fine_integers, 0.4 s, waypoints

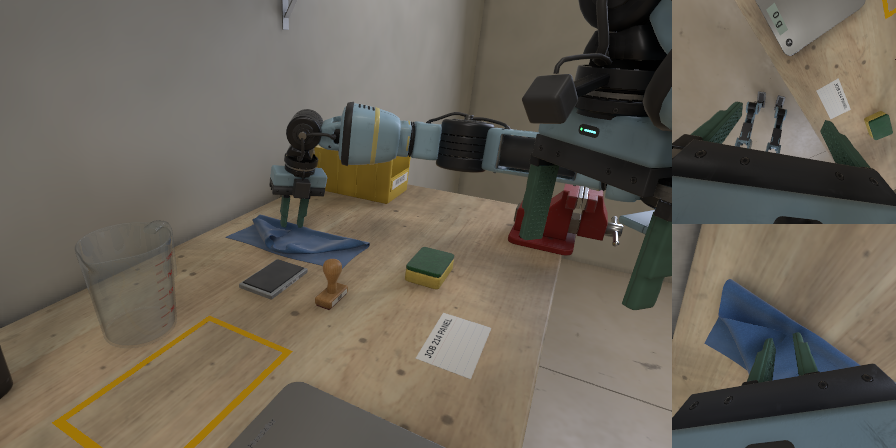R 578 -666 31, 13 -12 -98, -99 -4 -12, 26. L 428 -60 238, 0 0 -100, 0 -100 0, 110. Camera 718 202 403, -24 -88 -40, -97 26 2
57849,-66645,3057,-22487,21701,-2752,2601,42834,-5956,23796,31377,-1,20,11000

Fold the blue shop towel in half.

57908,-66593,4062,-22497,21695,-2757,3004,42841,-5958,23791,31377,-1,18,11000
